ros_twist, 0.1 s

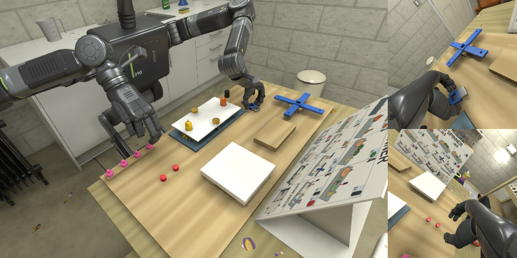R 484 -268 165, 0 0 -100, 100 -1 0, 37, tips 15 21 125, 23 73 126, 6 72 125, -10 40 66, -22 39 60. L 524 195 28, -1 0 -100, -28 -96 0, 37, tips 15 -20 124, 24 -73 125, 6 -73 125, -10 -40 66, -21 -39 59. Base. Camera 879 -467 519, -57 52 -64, 72 69 -8

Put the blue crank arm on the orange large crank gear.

right_twist: {linear: {x: 0.000, y: 0.000, z: 0.000}, angular: {x: 0.00, y: 0.00, z: 0.00}}
right_gripper: {position: 0.037}
right_thumb: {thumb_x: 0.000, thumb_y: 0.000, thumb_z: 0.000}
right_index: {index_x: 0.000, index_y: 0.000, index_z: 0.000}
right_middle: {middle_x: 0.000, middle_y: 0.000, middle_z: 0.000}
right_ring: {ring_x: 0.000, ring_y: 0.000, ring_z: 0.000}
right_little: {little_x: 0.000, little_y: 0.000, little_z: 0.000}
left_twist: {linear: {x: 0.000, y: 0.000, z: 0.000}, angular: {x: 0.00, y: 0.00, z: 0.00}}
left_gripper: {position: 0.034}
left_thumb: {thumb_x: -0.004, thumb_y: -0.025, thumb_z: 0.000}
left_index: {index_x: -0.005, index_y: 0.025, index_z: 0.000}
left_middle: {middle_x: 0.007, middle_y: 0.025, middle_z: 0.007}
left_ring: {ring_x: 0.000, ring_y: 0.000, ring_z: 0.000}
left_little: {little_x: 0.000, little_y: 0.000, little_z: 0.000}
cmd_vel: {linear: {x: 0.000, y: 0.000}, angular: {z: 0.00}}
